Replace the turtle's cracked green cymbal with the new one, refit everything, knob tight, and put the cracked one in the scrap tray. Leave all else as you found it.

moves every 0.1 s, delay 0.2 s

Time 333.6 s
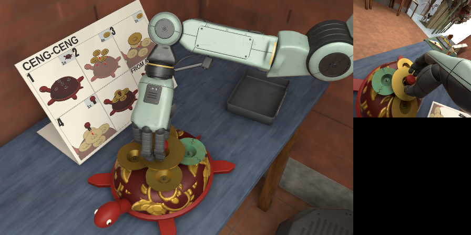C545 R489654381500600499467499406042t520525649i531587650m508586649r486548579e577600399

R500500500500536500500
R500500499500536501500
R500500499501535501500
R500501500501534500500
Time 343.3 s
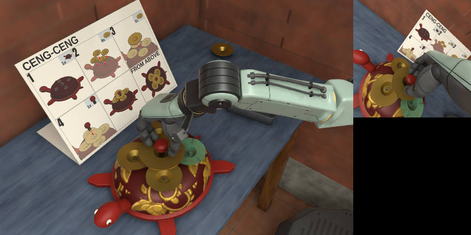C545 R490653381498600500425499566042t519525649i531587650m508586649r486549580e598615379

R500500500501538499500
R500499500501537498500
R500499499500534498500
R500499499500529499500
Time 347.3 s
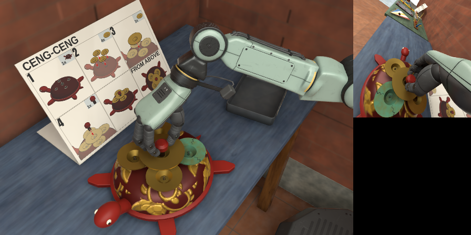C545 R489653382499600499418498443024t520533649i531577650m508577650r486551568e595614393

R500500500500463499500
R500500500500464499500
R500500500500468499500
R500500500500473499500
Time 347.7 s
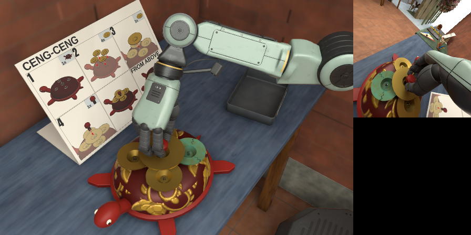C545 R489653382499600499460499408024t520533649i531577650m508577650r486551568e582604398

R500500500500476499500
R500500500500477499500t501532489m500487495r500501499
R500500500501479499500t500521494i498489497m500491497r500501500
R500500499501487499500t500505499i500497499m500498499r500500501
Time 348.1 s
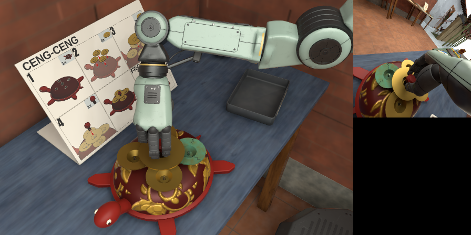C545 R489653381500600498502498400024t520534649i531577650m508577650r486551568e569591399

R500500499500494499500t500499500i500501500m500500499r500499501
Rm500501500r500499500
R500500500t499500500i499501500m500501500
Rt499500500m500501500
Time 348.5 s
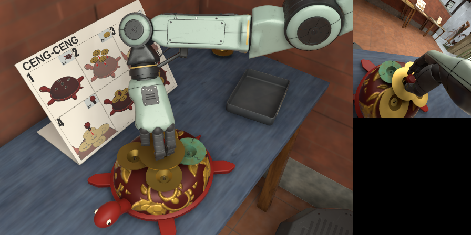C545 R489653381500600498523498403027t521532649i532578651m508578650r486551568e561581399

Rt500497500i500503500m500504500
Rt499494499i500508499m500508500r500499504
Rt499492499i500510499r500499506
Rt499496500i500506500r500500508
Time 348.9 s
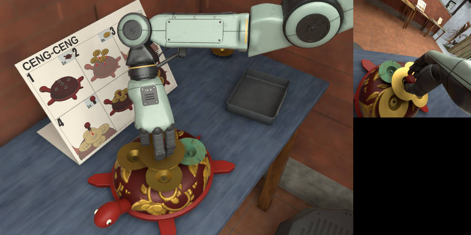C545 R489653381501600498523498403031t520530649i531580651m508579650r486551568e560580399

Rt500499500i500501500r500499507
R500500500500502500500t500502500r500499506
R500500500501510500500
R500500500501518500500
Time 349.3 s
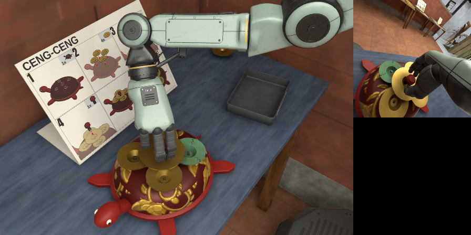C545 R489653381501600498523498403045t520524649i531588650m508587650r486550576e560580399

R501500500500521500500
R501500500499522500500
R501500500499523501500
R500500500500528501500
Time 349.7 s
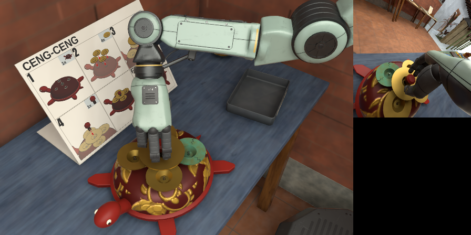C545 R489653381501600499501499400042t520526648i531587650m508587650r486549579e568590399

R500501500500533500500
R501501500500535500500
R501500500500535500500
R500500500500536501500
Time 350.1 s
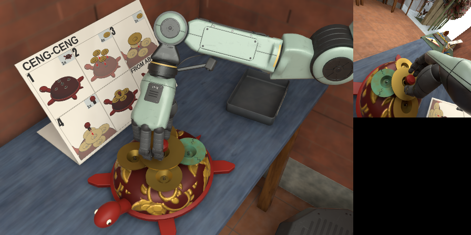C545 R489653382500600498459499409042t520526648i531587650m508587650r486549579e581604398

R500501499501536501500
R501501499501535500500
R500500500500533500500
R500500500500533500500
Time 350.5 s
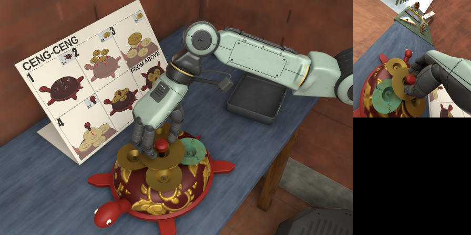C545 R489653382499600499418498443042t520526648i531587650m508587650r486549579e595614393

R500500500501532500500
R500501499501532500500
R500501499501532500500
R500501500501532500500
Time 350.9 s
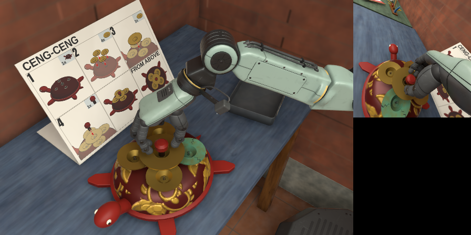C545 R490653382499600498400499491042t520526648i531587650m508587650r486549579e602617388

R499500500501533500500
R499500499501534499500
R500501499501534499500
R499501499502536499500
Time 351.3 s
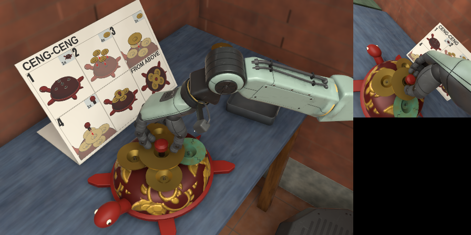C545 R490653382498600499408498539042t520526648i531587650m508587650r486549579e602617383

R500501499501537499500
R500499499501538499500
R500500500501538498500
R499500500501539498500
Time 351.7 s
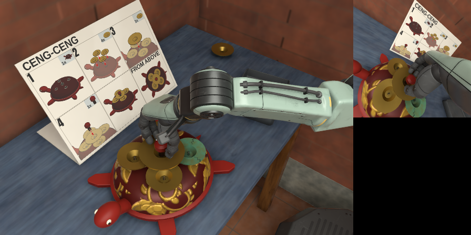C545 R490653381498600500442499581042t520526648i531587650m508587650r486549579e594612377

R500499500501537499500
R500499499500531499500
R500499499500526499500
R500499500500525499500
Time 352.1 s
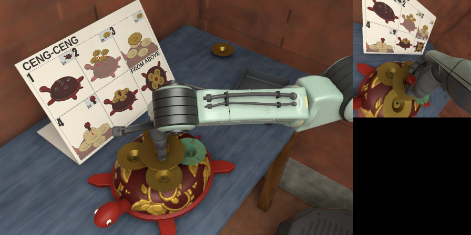C545 R490653381499600501496498600042t520526648i531587650m508587650r486549579e579601371

R500499500500524499500t500501500i500498500m501498500
R500499500500520499500t500504500i500494500m501494500
R500499500500514499500t500508500i500491500m500491500
Rt500510500i500489500m500489500
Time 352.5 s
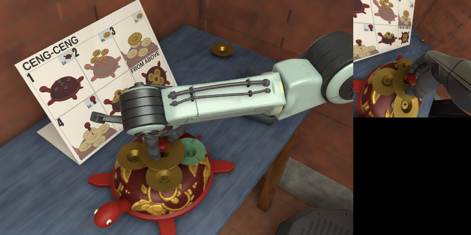C545 R489654381500600502534498594042t520526648i531587650m508586650r486549579e566587369

R500498501499502500500t500510500i500495500m500495500
Rt500503499i499497499m500497498
R500500500t501515495i498493497m499492496r500500497
Rt502525491i498487496m499487494
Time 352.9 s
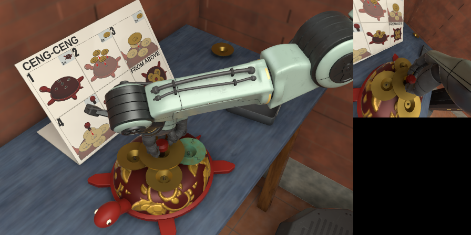C545 R490653381500600502546498589028t520532649i531578651m508579651r486549579e561579369

R500499500500497500500t502520494i499490497m499490496r500500496
R500499500500490500500t502520494i499489497m500489496r500500497
R500499500500483500500r500500497
R500499500500480500500r500500497
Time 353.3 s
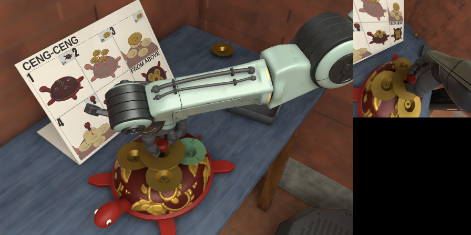C545 R489653381501600501545499589025t520534648i531578650m508578650r486549576e562580369

R500499500500480501500r500501497
R500499500500478501500
R500499500500472500500r500501497
R500499500500468500500t501523493i498488497m500488496r500501497
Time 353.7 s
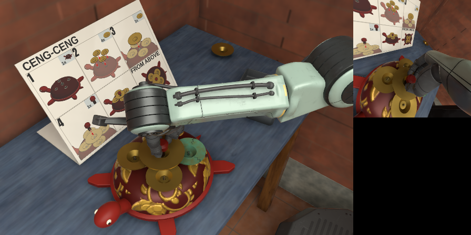C545 R490653381500600501519499598025t520533648i531577650m508578650r486549573e571593370

R500499501500465501500t502526491i497487496m500487495r500501497
R500500501500462501500t502529490i497485495m499485494r500501498
R500499500500461501500t503530490r500501498
R500499500500462501500r500501499
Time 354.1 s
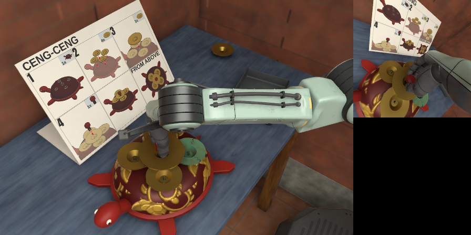C545 R490653381500600501472499596025t520533648i531577650m508577650r486550569e585606373

R500500501500463500500
R500500501500464500500
R500500501499466501500
R500500501499468501500
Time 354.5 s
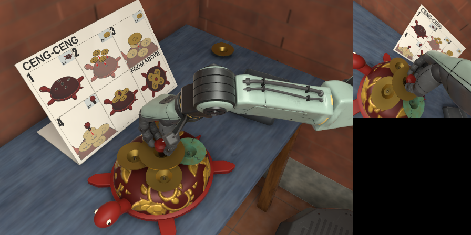C545 R490653381499600501423499564024t520533648i531577650m507577650r486552567e598615379

R500500500499468500500
R500500500499468500500t501530489
R499500500499468500500
R499500501499468500500
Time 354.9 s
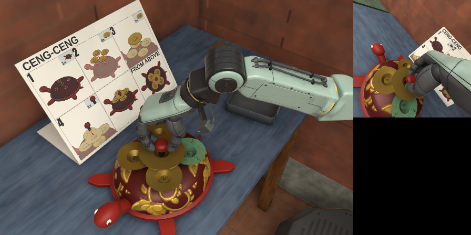C545 R490653381499600501402498519024t521533648i531577650m507576649r486552567e603618385

R499500501499467500500
R499500500499467500500
R499500500499466499500
R499500500499465499500
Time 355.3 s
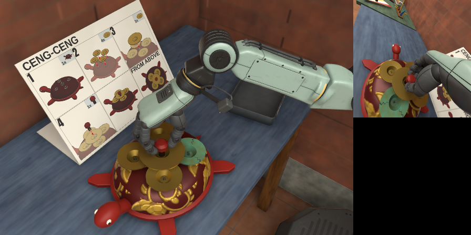C545 R489653382498600500405498470024t521533648i531577650m507576649r486552567e600617390

R499500500499464499500
R499499500499463499500t500530490m501487495
R499499500499463499500
R499500500500464499500
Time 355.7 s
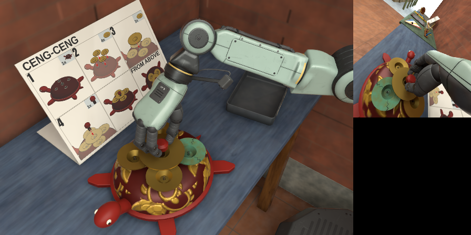C545 R489653382498600499433498426024t521533648i531577650m507576649r486552567e590610395

R500500500500467499500
R500499500499471499500
R500499500499475498500
R499500500500477498500
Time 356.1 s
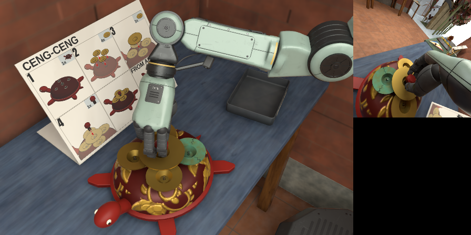C545 R489653381499600499480499402025t521533648i531577650m508577650r486552567e576599399

R500500500500478499500t499524493i498488497m500489496
R500499499500484499500t499509498i499495499m500496499
R500499499500492499500t500499500i499500500m500499500
Ri500501500m500501500
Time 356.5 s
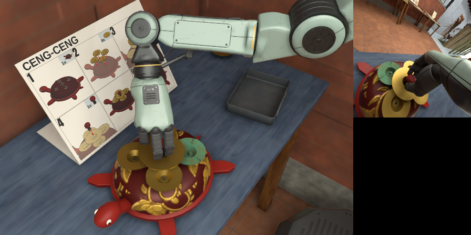C545 R489653381500600498517498401025t521534648i531577650m508577650r486552567e564585399

Rt499500500
R501500500t499500500i500500499m500501500
Rt500498499i500502499m500503499
Rt499495499i500507499m500508499r500499503
